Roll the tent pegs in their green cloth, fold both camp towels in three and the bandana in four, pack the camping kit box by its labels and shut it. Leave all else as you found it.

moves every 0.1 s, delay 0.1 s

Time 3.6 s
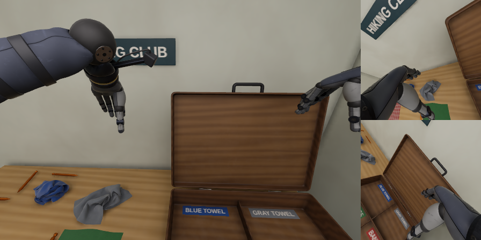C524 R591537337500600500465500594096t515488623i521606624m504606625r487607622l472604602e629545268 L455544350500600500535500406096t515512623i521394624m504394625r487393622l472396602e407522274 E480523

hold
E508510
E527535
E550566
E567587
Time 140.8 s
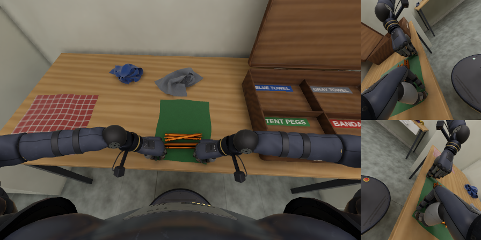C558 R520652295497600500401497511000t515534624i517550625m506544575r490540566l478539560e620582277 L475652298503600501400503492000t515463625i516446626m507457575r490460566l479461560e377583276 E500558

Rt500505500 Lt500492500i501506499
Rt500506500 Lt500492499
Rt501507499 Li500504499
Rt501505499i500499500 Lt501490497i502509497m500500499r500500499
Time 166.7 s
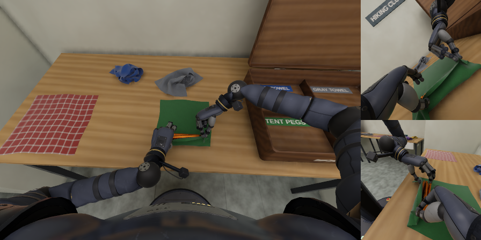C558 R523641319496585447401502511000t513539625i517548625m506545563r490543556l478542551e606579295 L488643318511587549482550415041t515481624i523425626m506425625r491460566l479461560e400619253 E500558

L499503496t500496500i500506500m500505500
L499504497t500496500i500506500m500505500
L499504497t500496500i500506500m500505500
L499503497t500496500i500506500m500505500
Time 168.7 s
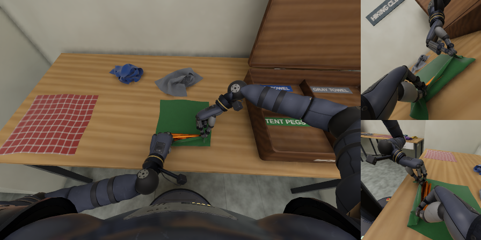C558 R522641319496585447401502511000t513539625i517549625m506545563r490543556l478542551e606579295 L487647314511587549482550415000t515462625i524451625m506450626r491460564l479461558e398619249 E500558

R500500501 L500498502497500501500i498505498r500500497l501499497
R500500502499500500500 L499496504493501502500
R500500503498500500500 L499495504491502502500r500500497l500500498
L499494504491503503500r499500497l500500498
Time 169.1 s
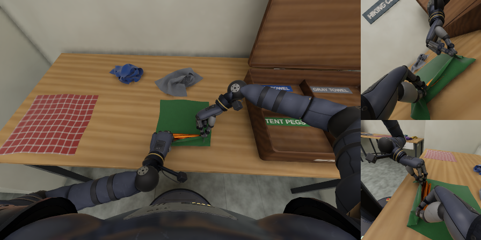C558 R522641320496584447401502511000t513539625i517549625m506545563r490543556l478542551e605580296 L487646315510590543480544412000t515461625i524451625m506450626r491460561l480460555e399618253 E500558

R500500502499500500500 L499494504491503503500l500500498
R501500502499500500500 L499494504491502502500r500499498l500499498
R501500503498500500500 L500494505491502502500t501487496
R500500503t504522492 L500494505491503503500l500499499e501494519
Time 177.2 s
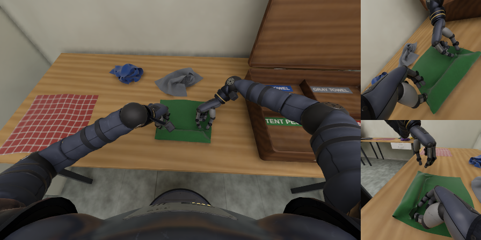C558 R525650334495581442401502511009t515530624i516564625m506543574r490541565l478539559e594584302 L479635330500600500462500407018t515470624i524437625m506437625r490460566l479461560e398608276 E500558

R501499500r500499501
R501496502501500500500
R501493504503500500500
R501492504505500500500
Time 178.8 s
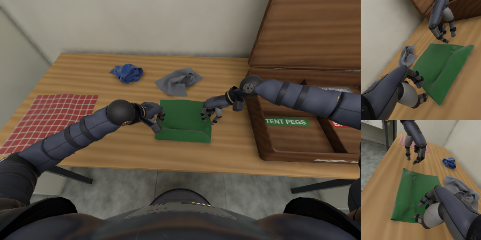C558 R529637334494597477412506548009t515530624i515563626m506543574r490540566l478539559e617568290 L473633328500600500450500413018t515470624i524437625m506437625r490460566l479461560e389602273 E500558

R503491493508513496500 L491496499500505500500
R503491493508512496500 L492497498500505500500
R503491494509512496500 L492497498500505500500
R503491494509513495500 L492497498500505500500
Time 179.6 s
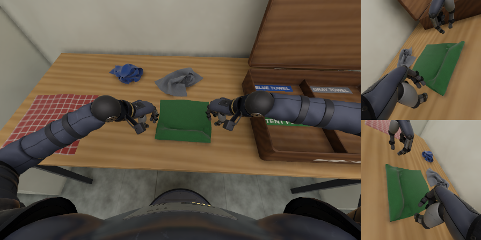C558 R532630330500600500432500573009t515530624i515563626m506543574r490540566l478539559e622566283 L467630328500600500440500420018t515470624i524437625m506437625r490460566l479461560e382596271 E500558

R500501500
hold
hold
Lt500504501i500495502m500498501r500500501
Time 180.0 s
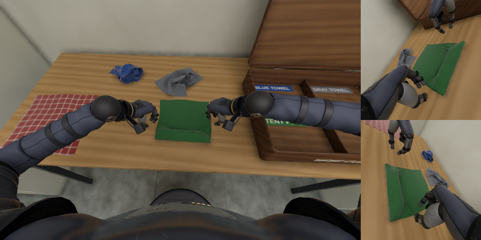C558 R532630330500600500432500573009t515530624i515563626m506543574r490540566l478539559e622566283 L467630328500600500440500420018t515470624i524437625m506437625r490460566l479461560e382596270 E500558

Lt500516502i500482503m500488502r500504510l500500502
Lt500530502i498472502m499476503r498491538l501501522
Lt500534498i497466497m498471501r497457553l498480544
Lt500526496i497476495m498472498r497439542l492445541
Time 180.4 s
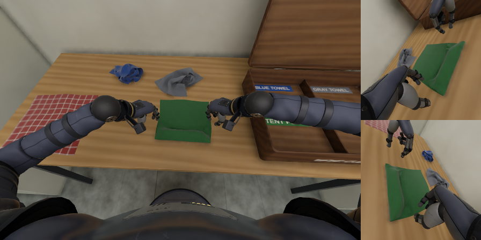C558 R532630330500600499432500573009t515530624i515563626m506543574r490540566l478539559e622566283 L467630328500600500440500420073t515498626i522407628m505413628r488450607l479461586e382596270 E500558

Li499487497m499480497r499449516l492440519
Lr501472500l496462499
Lr501487497l500485494
Ll500492496
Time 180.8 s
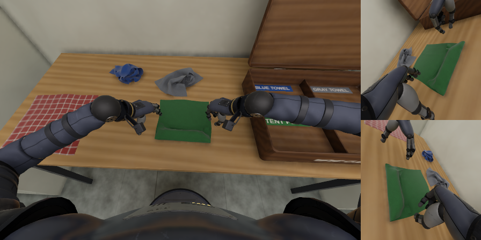C558 R532630330500600499432500573009t515530624i515563626m506543574r490540566l478539559e622566283 L467630328500600500440500420096t515512623i521394624m504394625r488396622l472402605e382596270 E500558

Rt500497501i500505501m500500503r500500501 Ll500496498
Rt500485503i500519502m499502518r500498510l500500502 Ll500498499
Rt500470502i500531501m497521540r498508536l501500523 Ll500499499
Rt500466498i504530498m496554545r497537553l498521545
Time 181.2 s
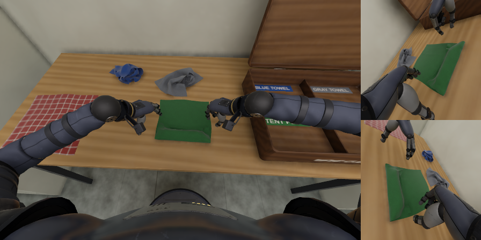C558 R532630330500600499432500573036t515514627i515583628m505546596r490538581l479537566e622566283 L467630328500600500440500420096t515512623i521394624m504394625r488393621l472397603e382596270 E500558

Rt500474496i506523496m499553529r496563541l492555542
Rm501535509l492559519
Rm501518500r501525501l496537499
Rr501513498l501514495
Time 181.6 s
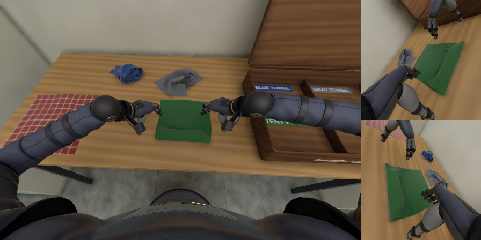C558 R532630330500600499432500573096t515489623i521605624m504601626r487599623l471596607e622566283 L467630328500600500440500420096t515512623i521394624m504394625r488393621l472396602e382596270 E500558

Rt500502500i500499500m500501499r501505499l501506497 Lt500498501i500502501m500501500r500502500
R498501499500504501500t500508501i500491501m500489500r500498499l500497501 L503502500500497498500t500489501i500509501m500509500r500510500l501506504
R494504498500510504500t500508501i500492501r500490500l500496502 L507504500499493495500t500490501m500512500r500512500l501508505
R491505497500513506500t500507500i500494500m500494500r500496500 L510505499499490494500i500506500m500505500r500506500
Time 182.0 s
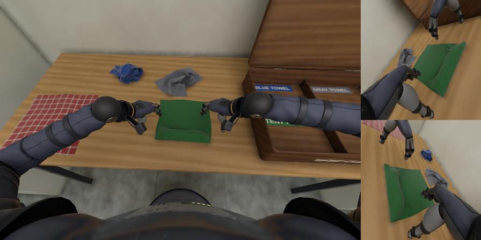C558 R531631330497600499437499578087t515495624i521598625m504596625r488599622l473595607e622568282 L468631328503600499444501417086t515503624i521402625m504402625r488402621l472401605e383598270 E500558

R490506496499514507500t500504501i500498500m499500500r500496500 L512506499500489494500t500499500r500503500
R490506496499514507500t500510501i500495501m500498500 L512506499500489494500t500494501i500504501m500501500
R490506497499514506500t500501500i500498500m500499500e494513502 L511506500499489494500t500499500i500502500m500503500
R490506497499515506500 L510506500499489494500
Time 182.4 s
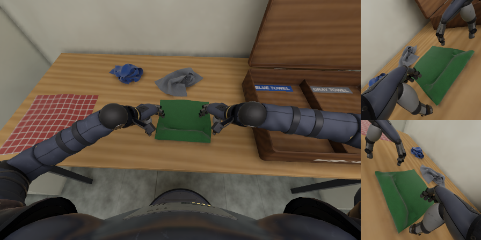C558 R526634328487599500456495590075t515503625i521593626m504594625r488595622l473596607e620575282 L474634327513599500459505409078t515499625i521406626m504404625r488405621l472404607e387604268 E500558

R490506496499515506500 L510507499499489493500
R491506496499514506500i500501500 L511506499499489493500t500501500
R491506496500514506500 L511506499499489494500
R491507496500514507500 L512506499499489494500
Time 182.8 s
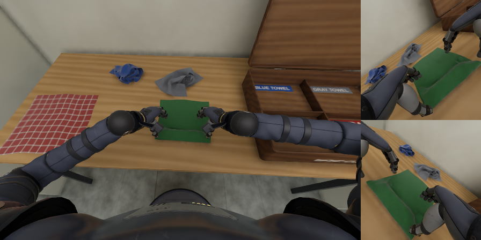C558 R521636327478597502477493597080t515500624i521594625m504594625r488595622l473596607e617582282 L479636327523597501475507403080t515501624i521406625m504405625r488405621l472404607e393610264 E500558

R490507496499514507500 L512506499499489494500
R490506496499514506500 L511506499500489494500
R490506496499514506500 L510506499500489494500
R493508497499511504500e490513500 L508508499499492496500e510509493
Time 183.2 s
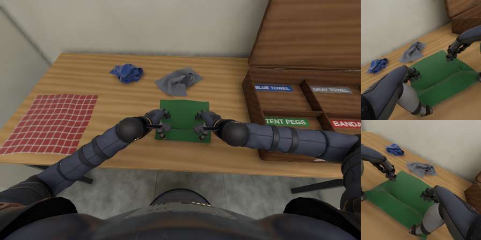C558 R517639325469595507499493600080t515500624i521594625m504594625r488595622l473596607e612591281 L484639327531595505493507401080t515501624i521406625m504405625r488405621l472404607e399617260 E500558

R497511498 L504511500500496498500e504503496
R499513499 L501513501e500502495
R500514500 L499514500500500500500
R500513500 L500513499
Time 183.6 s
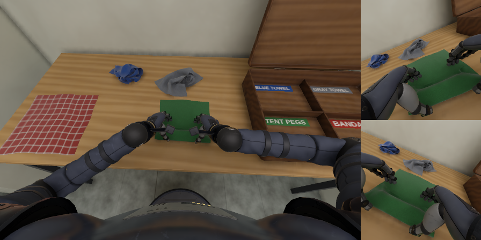C558 R516644325468594507504493600080t515500624i521594625m504594625r488595622l473596607e610594280 L485644327533594506497507400080t515501624i521406625m504405625r488405621l472404607e401618258 E500558

R500513500 L500513499
R500510499 L500509500
L500504500
R500501500
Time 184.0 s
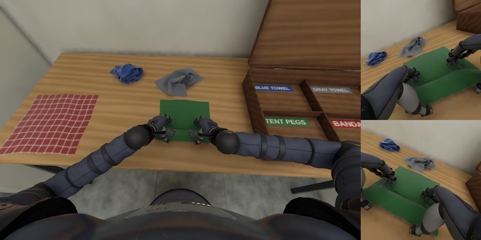C558 R516648325468594507504493600080t515500624i521594625m504594625r488595622l473596607e610596279 L485648327533594506496507400080t515501624i521406625m504405625r488405621l472404607e401619256 E500558

hold
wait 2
R500503500501500500500 L500503500
R500506500502500500500 L500506500501500500500
R500507500 L500507500502500500500
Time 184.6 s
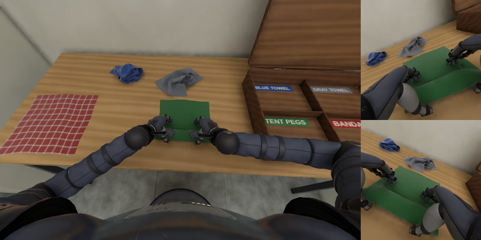C558 R516649325468594508504492600080t515500624i521594625m504594625r488595622l473596607e609596279 L485649327533594506496507400080t515501624i521406625m504405625r488405621l472404607e401619256 E500558

R500506499502500501500 L500506500502500500500
L500504499
R500501500500500500500
hold
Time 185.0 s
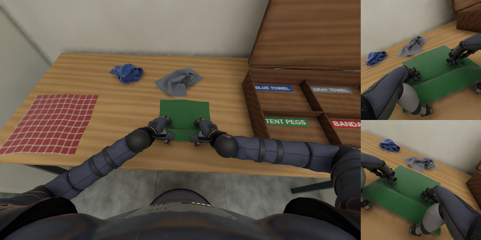C558 R516651325467594510504490599080t515500624i521594625m504594625r488595622l473596607e609597278 L485651327533594508496509400080t515500624i521406625m504405625r488405621l472404607e401619255 E500558

hold
R500500499501500500500t500505500i500496500m500496500r500496500l500497501 L500501499501500500500t500496500i500505500m500504500r500505500l500501501
R500500498t500513500i500488500m500488500r500488500l500489503 L500501498502500500500t500488500i500513500m500512500r500513500l500508503
R500501497502500500500i500488500m500488500r500488500l500491502 L500501498t500488500i500513500m500512500r499513500l500510503
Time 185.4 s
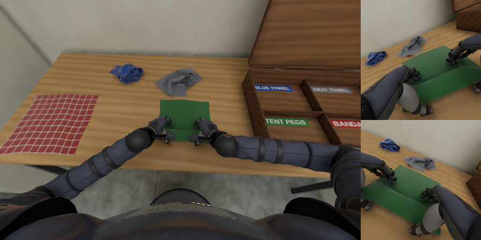C558 R516651324468594510503490599075t515502624i521592625m504592625r488593622l473594607e610597278 L485651327533594508496510401076t515499624i521409625m504408625r488408621l472405607e401619254 E500558

R500501498t500512500i500488500m500488500r500488500l500488501 L500501498502500500500t500488500i500512500m500512500r499512500l500512501
R501501498502500500500t500511500i500488500m500488500r500488500l500488500 L500501498t499489500i500511500m500512500r500511500l500508499
R500501498t500510500i500495500m500495500r500495500l500495500 L499501498502500500500t500489500i500505500m499505500r500505500l500506498
R500501498501500499500t499503500i500495500m500495500r500495500l500496500 L499501498i500504500m499505500r500504500
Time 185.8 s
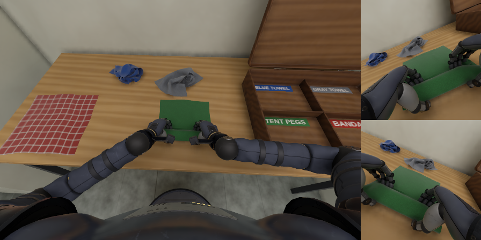C558 R516651323467594513503488599046t516515624i521575626m504576626r488576622l473577609e610598276 L485651326533594510496512401047t515486624i521425625m505423626r487425621l473421609e400620252 E500558

R500501498501500499500t499503500m500499500 L500501498501500500500t500498500m500503500r500505500l500507500
R500501498501500500500t499504500 L500501499t500494499i500505499m500506499r500506500l500507500
Rt499505500 Lt500491498i500507499m500507498r500505500l500506500
Rt500505499i500497499m500497499r500494500l500495500 Lt500490498l500503500
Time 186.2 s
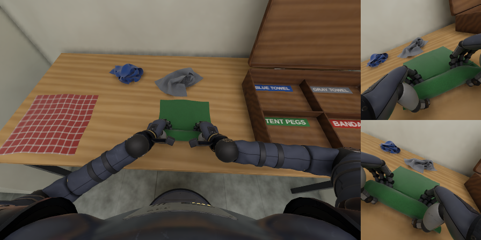C558 R516651323468594514503486599044t516517625i521574626m504576626r488575622l472575609e610598276 L485651325533594512496514401044t516484625i521427625m504423626r487430621l473428609e400620251 E500558

Rt500508499i500494499m500495499r500493500l500494500 L500502499m500506499r500502500l500502500
Lt500492500i500503500m500506500r500502500l500502500
Rt500507499r500497499 Lt500495500m500505500
Ri500497500r500497499l500499500 Lm500506500r500502500l500502500
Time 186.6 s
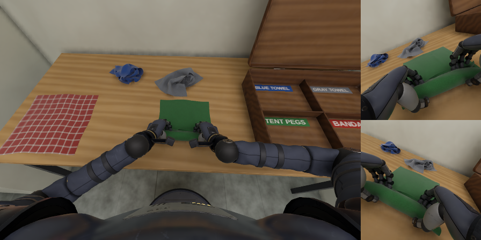C558 R516651323468594514503486599039t516518625i521570625m504574625r487571623l472570609e610599276 L485651325533594512496514401037t515481624i521432625m504425625r487433621l473431609e400620252 E500558

Rt500508499m500496500l500499500 Lt500492499i500503500m500507500r500502500l500502500
Rr500498499 Lt500493499
Ri500497499m500496499l500499500 Ll500502500
Rt500509499l500499500 Lr500501500
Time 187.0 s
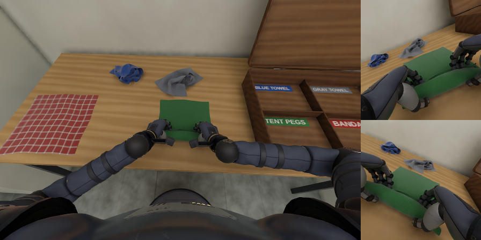C558 R516651323468594515503486599039t516518625i521569625m504574626r487570622l472569609e610599276 L485651325533594512496515401037t515481624i521433625m504426626r487435621l472433609e400620252 E500558

Ri500497500r500499500 Lt500494499
Rl500499500 Lt500495499i500501499r500501500
Lt500496500m500505499
Rt500508499 Lt500497500i499500500
Rt500507499
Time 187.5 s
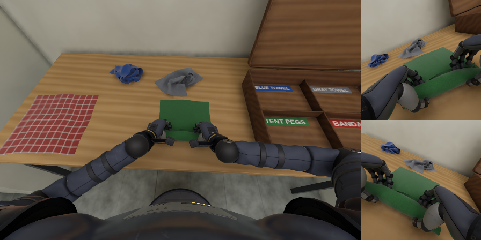C558 R516651323468594515503486599038t516518625i522569625m504573625r487570622l472567609e610599276 L485651325533594512496515401037t515482624i521433625m504427625r487436621l472434609e400620252 E500558

Rt500506499i499499499
Rt500505500i499499500 Lt500497500
Rt500504500m500497500
Rt500505499
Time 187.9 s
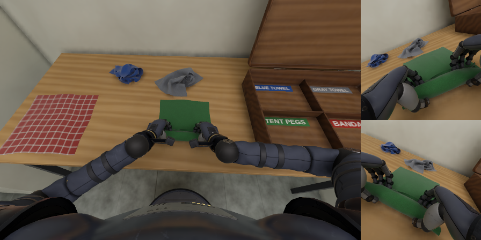C558 R516651323468594515503486599039t516517625i521569625m504573625r487570622l472567609e610599276 L485651325533594512496515401038t515483625i521433625m504427625r487436621l472434609e400620252 E500558

Lt500497500i500499500
Rl500499500
R500502502495501500500t500504500i500499500 L500502501495500500500
R500500502492500500500e500492510 L500501501492500500500
